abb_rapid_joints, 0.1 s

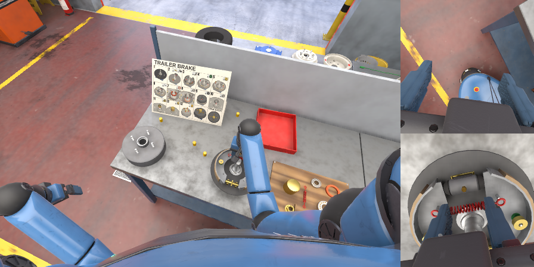R joints 5 2 104 -1 -106 25, 440 -252 97, -1 -2 -100, -51 -86 2, 47. L joints 43 -6 130 7 -109 -20, 346 431 198, 26 10 -96, 34 -94 0, 94. Torso joints 837. Base. Camera 99 -12 879, 53 -9 -84, -17 -99 0
T_ROB_R: MoveAbsJ [5.1,1.6,104.1,-1.1,-106.1,25.0], vmax, fine, tool0;
T_ROB_R: g_MoveTo 46.9;
T_ROB_L: MoveAbsJ [43.1,-5.9,129.7,6.5,-108.8,-20.2], vmax, fine, tool0;
T_ROB_L: g_MoveTo 94.0;
Set_torso [837.1];
Set_base [0.0,0.0,0.0];

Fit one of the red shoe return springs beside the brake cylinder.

T_ROB_R: MoveAbsJ [4.9,1.6,101.8,-1.4,-104.1,25.5], vmax, fine, tool0;
T_ROB_R: g_MoveTo 32.6;
Set_base [0.1,-0.2,0.0];
